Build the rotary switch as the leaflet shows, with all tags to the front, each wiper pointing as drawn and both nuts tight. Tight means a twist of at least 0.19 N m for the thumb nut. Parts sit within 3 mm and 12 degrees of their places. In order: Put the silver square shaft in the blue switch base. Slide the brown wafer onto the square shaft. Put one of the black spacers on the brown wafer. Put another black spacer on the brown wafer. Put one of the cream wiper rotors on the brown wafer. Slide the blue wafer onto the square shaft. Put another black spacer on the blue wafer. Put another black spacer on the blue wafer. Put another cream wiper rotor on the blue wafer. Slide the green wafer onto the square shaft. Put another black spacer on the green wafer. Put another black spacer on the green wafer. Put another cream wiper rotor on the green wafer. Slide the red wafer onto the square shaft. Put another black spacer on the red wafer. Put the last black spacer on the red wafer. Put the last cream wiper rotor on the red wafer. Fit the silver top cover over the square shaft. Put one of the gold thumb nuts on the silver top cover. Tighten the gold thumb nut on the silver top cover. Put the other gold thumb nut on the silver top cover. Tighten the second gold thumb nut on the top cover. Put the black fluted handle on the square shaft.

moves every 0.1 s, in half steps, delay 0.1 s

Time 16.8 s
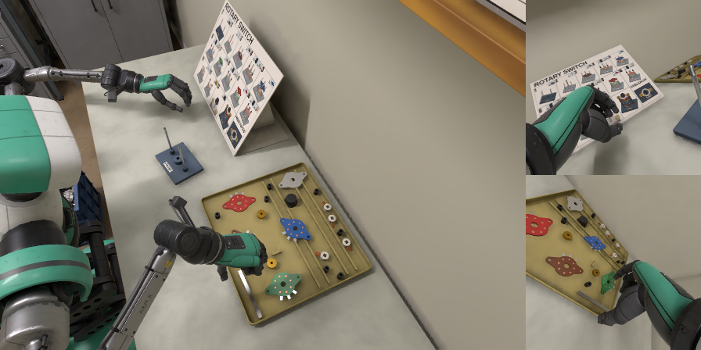C555 R497676311508598483591500541050t515502625i515590625m506544574r490540567l479539560e430648237 L443683444564575484424563486020t515470624i521436625m504435625r488435622l473433609e310672459

R511524471529498513500t500513500i500487500
R512524470529498513500t500513500i500488500
R513524469530500515500t500510500i500488500
R512524467530500515500t500509500i500488500
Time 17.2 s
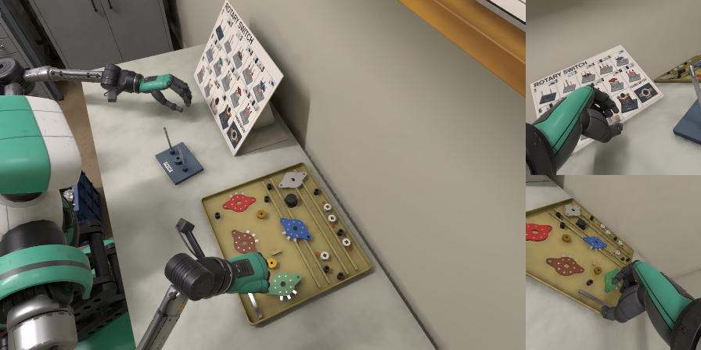C555 R499680306499600503591500542029t515516625i515575625m506543574r490540567l479539560e433672233 L443683444564575484423563486020t515470624i521436625m504435625r488435622l473433609e310672459

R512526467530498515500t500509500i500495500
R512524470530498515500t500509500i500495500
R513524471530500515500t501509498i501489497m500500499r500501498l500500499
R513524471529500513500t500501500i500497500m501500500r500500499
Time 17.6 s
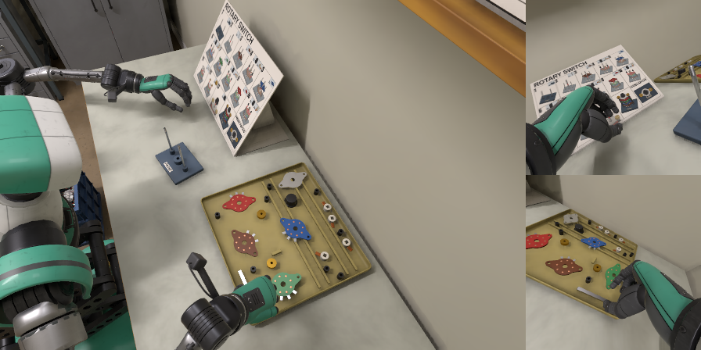C555 R501685300488596525590500543013t515527625i515566626m506543574r490540567l479539560e434693237 L443683444564575484423563486020t515470624i521436625m504435625r488435622l473433609e310672459

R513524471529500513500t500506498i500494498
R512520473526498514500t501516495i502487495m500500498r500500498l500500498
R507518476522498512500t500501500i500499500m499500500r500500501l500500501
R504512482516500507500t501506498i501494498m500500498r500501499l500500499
